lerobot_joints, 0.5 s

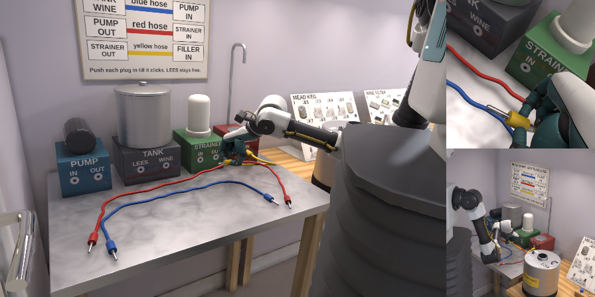R joints -5 18 109 5 -67 39, 432 -331 70, 8 16 -98, 88 -47 -1, 4, tips 16 33 106, 18 59 109, 6 45 63, -10 43 56, -22 42 51. Torso joints 430. Base. Camera 188 446 433, 30 -88 -35, -94 -34 6
{"j1.pos": -4.8, "j2.pos": 18.2, "j3.pos": 108.9, "j4.pos": 5.0, "j5.pos": -67.3, "j6.pos": 39.0, "grip.pos": 4, "thumb_x.pos": 16.3, "thumb_y.pos": 33.2, "thumb_z.pos": 106.1, "index_x.pos": 18.0, "index_y.pos": 59.2, "index_z.pos": 109.0, "middle_x.pos": 6.3, "middle_y.pos": 45.0, "middle_z.pos": 63.1, "ring_x.pos": -10.0, "ring_y.pos": 43.2, "ring_z.pos": 55.8, "little_x.pos": -21.9, "little_y.pos": 41.7, "little_z.pos": 50.7, "t1.pos": 430.0, "forward.pos": 0.0, "left.pos": 0.0, "turn_left.pos": 0.0}

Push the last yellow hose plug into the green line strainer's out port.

{"j1.pos": 1.1, "j2.pos": 2.6, "j3.pos": 100.3, "j4.pos": -31.2, "j5.pos": -79.7, "j6.pos": 74.6, "grip.pos": 0, "thumb_x.pos": 19.8, "thumb_y.pos": 52.2, "thumb_z.pos": 95.7, "index_x.pos": 23.2, "index_y.pos": 38.0, "index_z.pos": 94.5, "middle_x.pos": 6.4, "middle_y.pos": 44.6, "middle_z.pos": 63.2, "ring_x.pos": -10.3, "ring_y.pos": 42.6, "ring_z.pos": 56.1, "little_x.pos": -21.5, "little_y.pos": 41.7, "little_z.pos": 50.6, "t1.pos": 430.0, "forward.pos": -0.1, "left.pos": 0.0, "turn_left.pos": 0.0}
